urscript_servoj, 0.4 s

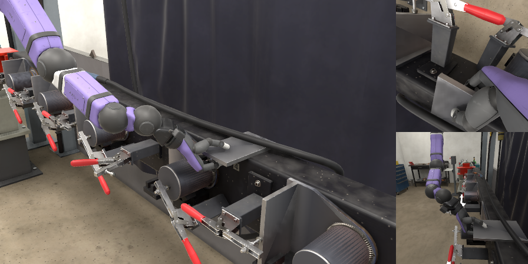R joints -8 38 39 -50 -29 162, 622 320 989, 36 93 0, 8 -3 -100, 21, tips 15 29 122, 21 65 123, 3 66 123, -13 66 120, -28 68 108. Torso joints 434. Base. Camera 1280 -346 1436, -70 61 -38, 65 76 0
servoj([-0.1459, 0.6588, 0.6841, -0.8779, -0.5049, 2.8215])
rq_move(196)
set_thumb([0.015, 0.029, 0.122])
set_index([0.021, 0.065, 0.123])
set_middle([0.003, 0.066, 0.123])
set_ring([-0.013, 0.066, 0.120])
set_little([-0.028, 0.068, 0.108])
set_torso([0.434])
set_base([0.000, 0.000, 0.0000])

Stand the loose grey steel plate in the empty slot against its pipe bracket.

servoj([-0.1497, 0.6582, 0.6854, -0.8737, -0.5042, 2.8229])
rq_move(211)
set_thumb([0.015, 0.033, 0.122])
set_index([0.021, 0.060, 0.122])
set_middle([0.004, 0.061, 0.123])
set_ring([-0.012, 0.060, 0.120])
